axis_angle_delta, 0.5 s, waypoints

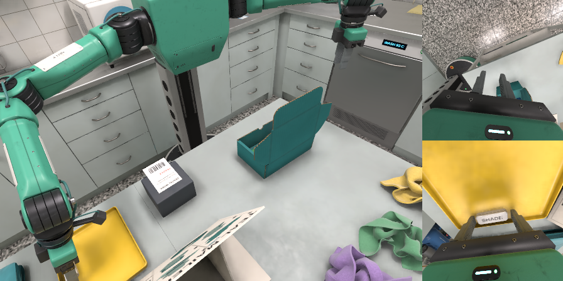R 581 -687 21, 3 -28 -96, 100 9 0, 82. L 578 300 222, 0 0 -100, 86 -50 0, 32. Camera 997 -460 625, -64 35 -68, 55 83 -10

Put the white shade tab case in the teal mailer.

right position: 0.1 0.0 -0.1; rotation: -0.64 -0.73 -0.24 0.1; gripper: 7.1
left position: 0.0 0.0 0.0
